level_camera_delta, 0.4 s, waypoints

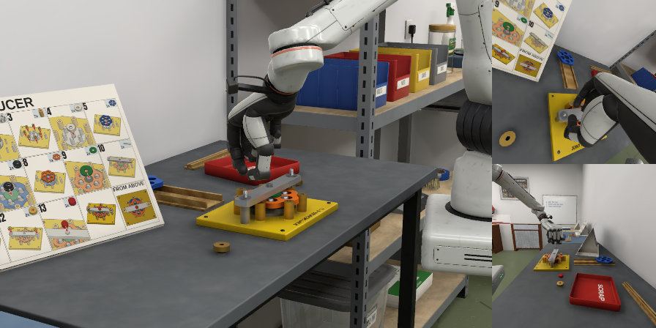R 7 398 1511, -1 100 2, -43 -2 90, 9, tips 25 44 155, 25 89 157, 9 62 106, -14 57 94, -30 55 84. Base. Camera 501, 0 24 97, 100 0 0

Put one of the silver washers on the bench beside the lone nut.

R495541499501500501501t500500500i500500500m499500500r500500500l500500500 B500500500
